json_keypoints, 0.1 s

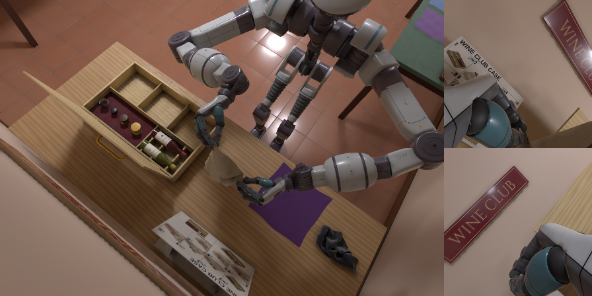R 801 -38 1313, 69 70 -21, 71 -70 0, 0, tips 21 49 154, 30 65 155, 6 64 155. L 804 112 1130, 25 -96 -12, -97 -25 -1, 0, tips 21 -48 154, 30 -63 155, 6 -60 154. Base. Camera 1155 171 2197, -37 -18 -91, -59 81 8
{"right": {"points": [718.7, -121.5, 1337.3, 793.9, -30.8, 1312.6, 808.2, -44.8, 1312.6], "thumb": [20.6, 48.8, 154.0], "index": [29.9, 64.7, 155.2], "middle": [5.7, 64.3, 154.9]}, "left": {"points": [773.5, 227.0, 1143.9, 794.1, 109.2, 1129.8, 813.5, 114.2, 1129.9], "thumb": [20.5, -47.5, 154.1], "index": [30.3, -62.8, 155.0], "middle": [6.3, -59.8, 153.8]}, "base": [0.0, 0.0, 0.000]}

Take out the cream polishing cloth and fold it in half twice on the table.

{"right": {"points": [724.2, -135.3, 1328.1, 793.0, -40.1, 1301.2, 808.1, -53.2, 1301.4], "thumb": [22.2, 64.8, 148.5], "index": [29.2, 55.1, 151.6], "middle": [5.7, 58.9, 152.4]}, "left": {"points": [781.9, 239.9, 1167.4, 793.9, 122.9, 1141.4, 813.5, 126.6, 1141.5], "thumb": [22.5, -63.1, 149.2], "index": [29.2, -52.4, 151.0], "middle": [6.5, -57.0, 152.4]}, "base": [0.0, -0.1, 0.000]}
